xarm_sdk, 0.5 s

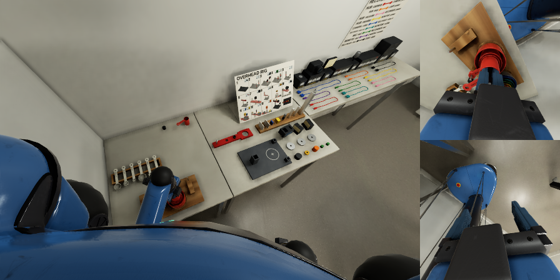R 122 -215 144, 0 0 -100, 0 -100 0, 94. L 258 215 118, 0 0 -100, -99 16 0, 11. Base. Head 12 58. Camera 97 14 898, 52 11 -85, 21 -98 0
right.set_servo_cartesian([122.3, -215.3, 144.2, 180.0, 0.0, 0.0])
right.set_gripper_position(850)
left.set_servo_cartesian([258.4, 214.6, 117.6, 179.9, -0.2, -99.5])
left.set_gripper_position(101)
base.move(0.0, 0.0, 0.0)
head.move(12.0, 57.9)

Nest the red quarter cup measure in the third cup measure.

right.set_servo_cartesian([122.4, -215.4, 144.1, 180.0, 0.0, 0.0])
left.set_servo_cartesian([258.6, 214.1, 123.4, 180.0, -0.2, -99.5])
left.set_gripper_position(181)
